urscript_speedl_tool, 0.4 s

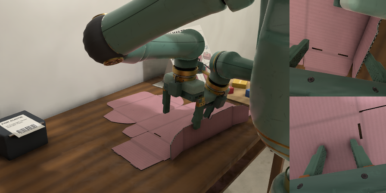R 185 446 899, -23 94 26, 75 0 66, 50. L 104 391 796, -3 100 3, 65 4 -76, 110. Base. Camera 463, 0 38 92, 100 0 0

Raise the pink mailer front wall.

speedl(in_tool([0.000, 0.000, 0.000, 0.00, 0.00, 0.00]), a=5) # right
rq_move(139) # right
speedl(in_tool([-0.001, 0.053, 0.005, 0.00, 0.00, 0.00]), a=5) # left
rq_move(0) # left
set_base([0.000, 0.000, 0.000])
